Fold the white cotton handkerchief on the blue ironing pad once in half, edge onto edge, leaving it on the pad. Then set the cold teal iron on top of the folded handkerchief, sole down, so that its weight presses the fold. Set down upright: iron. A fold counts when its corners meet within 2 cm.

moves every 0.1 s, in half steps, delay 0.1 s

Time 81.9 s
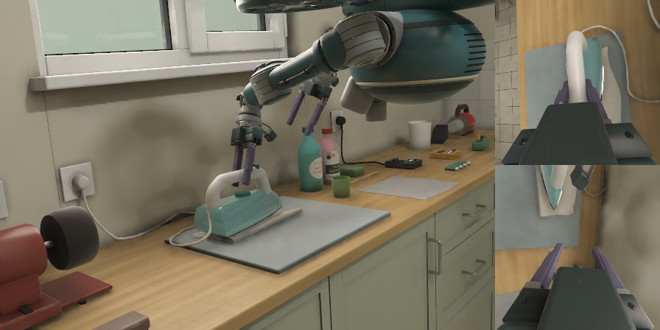C511 R533550631455589511436459565060e610491648 L490576578481586453427520566029e514513553

L499506503
L498502501
hold
L501500502
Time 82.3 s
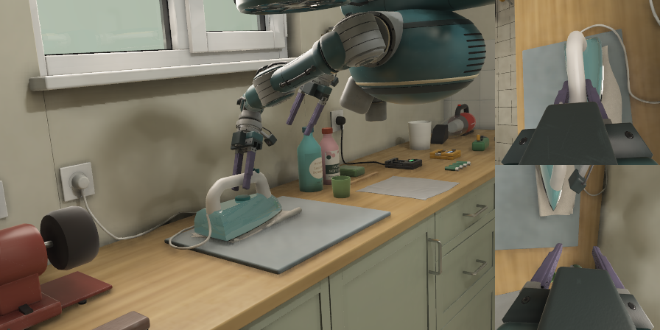C511 R533550631455589511436459565060e610491648 L490579578481586452427520566029e515514555

hold
hold
hold
L501494502500500500500
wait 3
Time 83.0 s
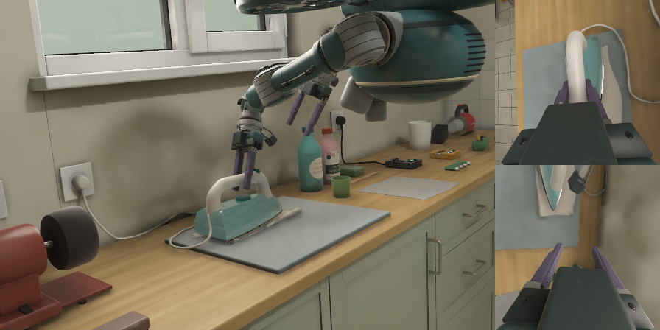C511 R533550631455589511436459565060e610491648 L491579578481586452427520566029e515514555

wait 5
L498502501500500500535
L497504499
L499504498502500499500
L499504498
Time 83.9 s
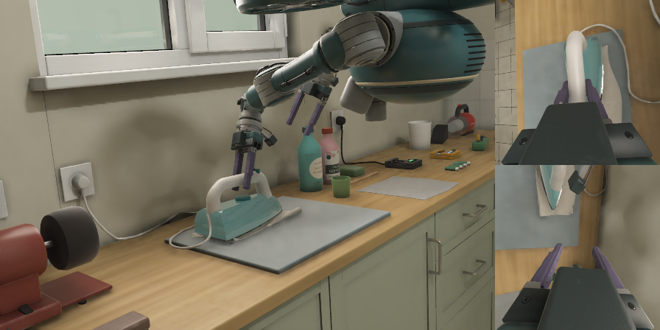C511 R533550631455589511436459565060e610491648 L490579578481586452427520566034e516514555

hold
hold
hold
hold
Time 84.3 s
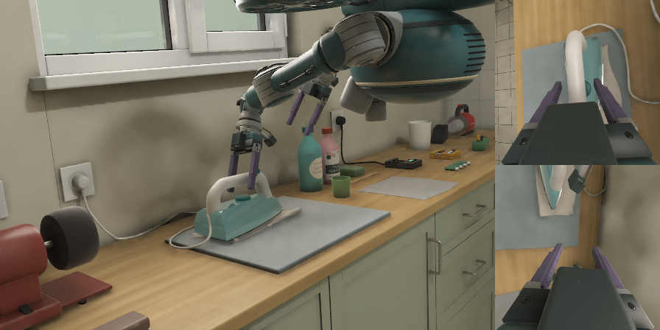C511 R533550631455589511436459565060e610491648 L490579578481586453427520566064e515514554

hold
L500496500
L498488501
L496480502
L493466504
L492448506
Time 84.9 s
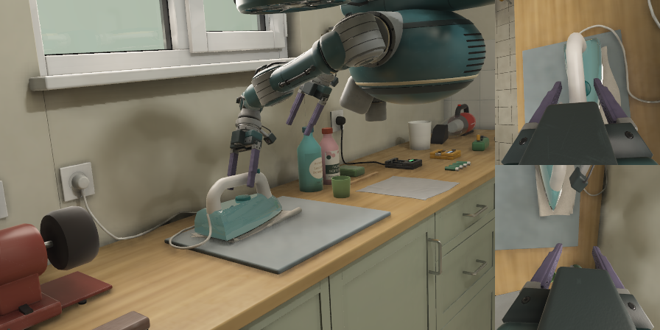C511 R533550631455589511436459565060e610491648 L490577578481586453427520566064e515513554

L485430501
L480418488e469452482
L469418471e460440469
L459424454e457436455
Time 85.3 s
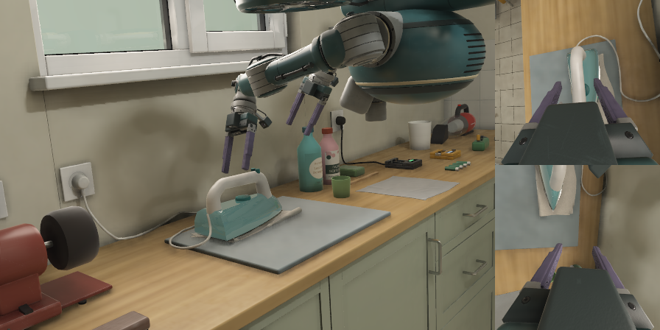C511 R533550631455589511436459565060e610491648 L486562578481586453428519566064e508503550

L456440448e464444451
L458452449e471448456
L466464459e480458465
L476472470e490468476
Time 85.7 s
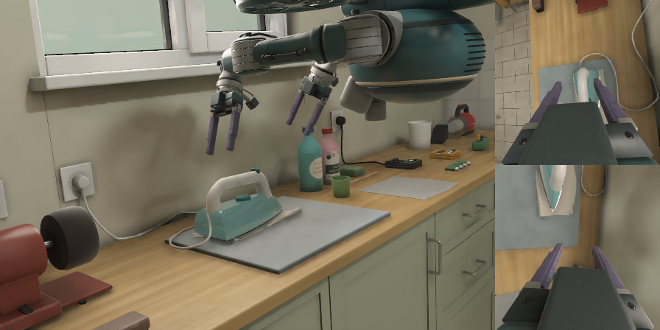C511 R533550631455589511436459565060e610491648 L478550568481586453427520566064e502493541

L487482484
L495492494
hold
hold
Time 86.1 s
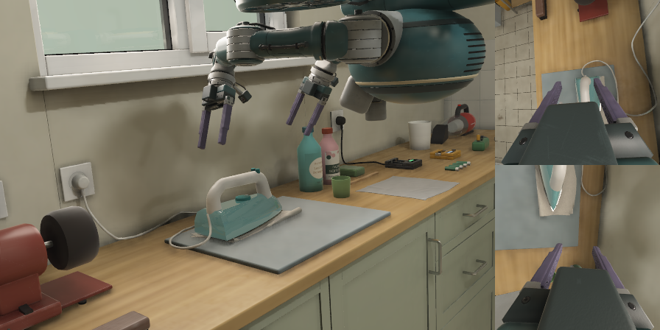C511 R533550631455589511436459565060e610491648 L475547565481586453427520566064e501490539

hold
hold
hold
hold
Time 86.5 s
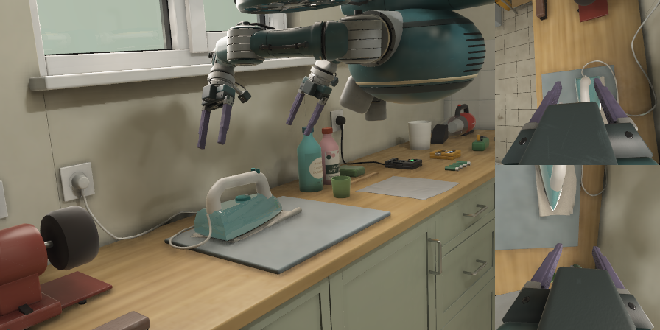C511 R533550631455589511436459565060e610491648 L475547565481586453427520566064e501491540

hold
hold
hold
hold
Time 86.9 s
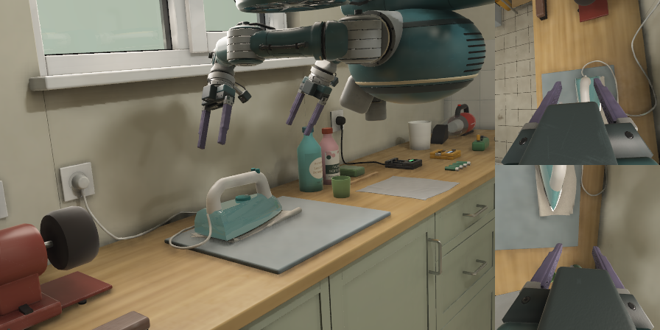C511 R533550631455589511436459565060e610491648 L475547565481586453427520566064e501491540

done
